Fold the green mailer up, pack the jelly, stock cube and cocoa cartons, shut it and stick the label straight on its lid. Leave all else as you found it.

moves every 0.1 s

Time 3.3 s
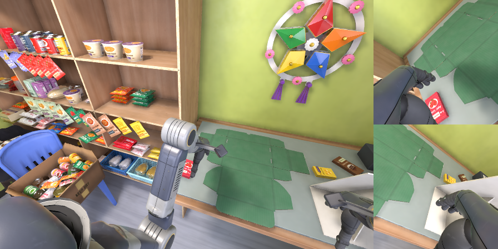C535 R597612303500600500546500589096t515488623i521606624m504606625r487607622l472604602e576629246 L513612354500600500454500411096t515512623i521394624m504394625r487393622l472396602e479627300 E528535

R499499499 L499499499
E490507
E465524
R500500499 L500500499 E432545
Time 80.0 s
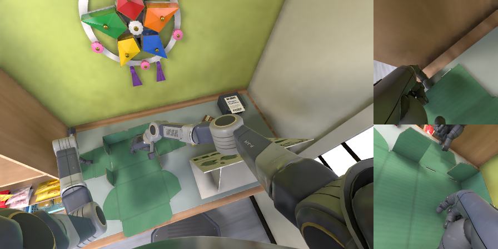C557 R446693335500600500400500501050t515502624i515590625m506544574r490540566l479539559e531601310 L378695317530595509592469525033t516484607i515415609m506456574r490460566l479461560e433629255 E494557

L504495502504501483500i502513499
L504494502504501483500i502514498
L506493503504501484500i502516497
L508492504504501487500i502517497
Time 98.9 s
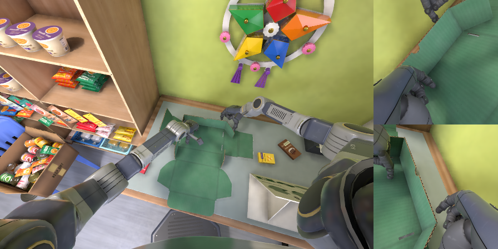C557 R554681371491599485443507582050t514502624i515590626m506544574r490540566l478539560e602592297 L509693359501600500448501415054t514500624i515406625m506456574r490460566l478461560e445621281 E494557

R479494495507494501500e504498496 Lt501485501i500515501m500500498r500500498l501499498
R484497497508497497500 Lt502474500i502526499m500500497r500500497
R489498499507500492500t503502500 Lt503463497i503536496m500500497r500500497l501500497
R491499499507501491500e499474519 Lt503462497i503535496m500500497r500500497l501500497
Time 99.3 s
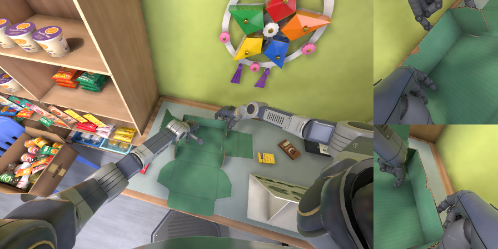C557 R547680370497600496439501579050t514502625i515590626m506544574r490540566l478539560e603588298 L509693359501600501448501415041t514495625i516422626m506456571r490460563l479461557e444621281 E494557

R492500499506501492500e497480515 Lt502473498i501516498m500500497r500500497
R493501499505501493500e497491508 Lt501507500i498471502m500501503r500499503l500500503
R493501501506501493500e498506499 Lt501511500l500500503
R493501502506501492500e499520490 Lt500512499i498471501l500500503
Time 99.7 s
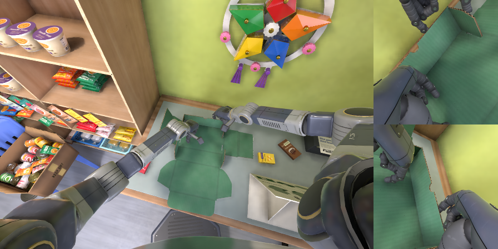C557 R545680369508599506439501579050t515503624i515590626m506544574r490540566l478539560e603584302 L509693359500600500448500415034t515492625i516430624m506457573r490459564l479461558e445621281 E494557

R493501502504500495500e497515494 Lt500510499i498472500m500499502r500500502
R492500503500499501500e494497508 Lt501509499i499475499r500501501
R491501503496497504500t501502500e492483517 Li500478498
R493501502495496505500e490478520 L495515493i500499500
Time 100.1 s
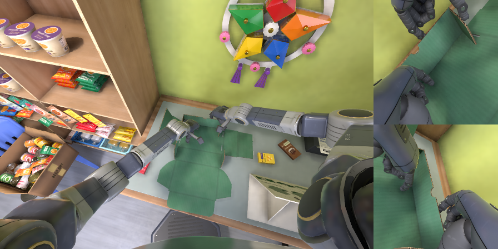C557 R541680370509599506438501578050t516502624i515590626m506544574r490540566l478539560e600584303 L509693359500600500448500415054t515497624i515399624m506456574r490460566l479461559e445621281 E494557

R496499503495497505500t500502500e491482516 Lt501507500i500509501
R497499503496497505500e494493508 Li500510501
R494499503496495506500e496507501 Li501508501
R488500505495491506500 Li501507501
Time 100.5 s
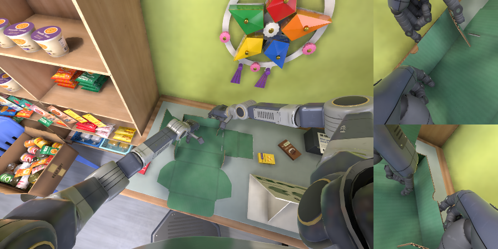C557 R540680371501600499433501574049t516503624i515590626m506544574r490540566l478539560e597580307 L509693359500600500448500415051t515497624i515406625m506456574r490460566l479461559e445621280 E494557

R484501505495486506500 Lt501506500
R486502505497483504500 Li500506501
R487501505499482502500t500501500 Li500506501
R489501505500482501500 Li500506501
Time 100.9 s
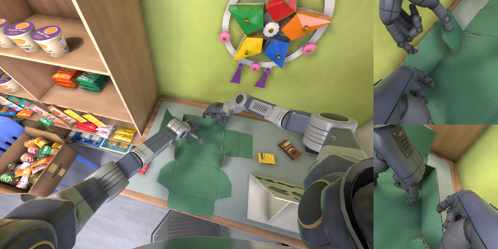C557 R534681374496600494417500556049t516503624i515590626m506544574r490540566l478539560e591593305 L509693359500600500448500415051t515498624i515408625m506456574r490460566l479461559e444621280 E494557

R492501505501484500500
R495500504501488500500
R497500502500492500500t499502500
Ri501501500 Li501506500
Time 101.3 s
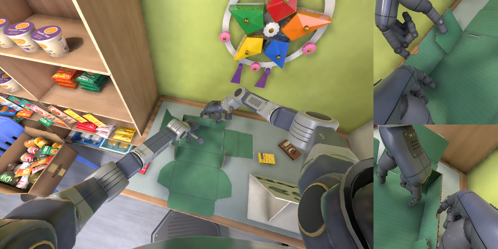C557 R532681375496600493408499540050t518502624i514590625m506544574r490540566l478539560e584595308 L509693359501600500448500415050t515498624i515409625m506456574r490460566l479461559e445621280 E494557

R498499500t496503500 Lt501505500
R498499500501499499500
Rt495503500
Rt494503500i502501500
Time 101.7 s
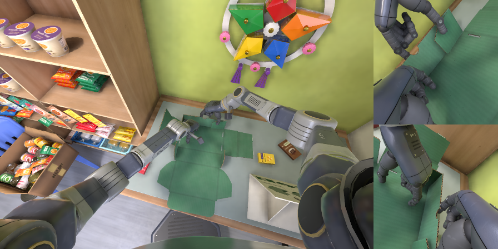C557 R531681376497600494408500540050t518502624i514590625m506544574r490540566l478539560e584595308 L509693359500600500448500415050t515498625i515411625m506456574r490460566l479461559e444621280 E494557

R499499499500500500500 Lt501504500i500503501
R500499498501502500500t493503500
R501499496502506499500t493503500i502501500 Li500502501
R502499494503510498500e518493493 Lt501504499
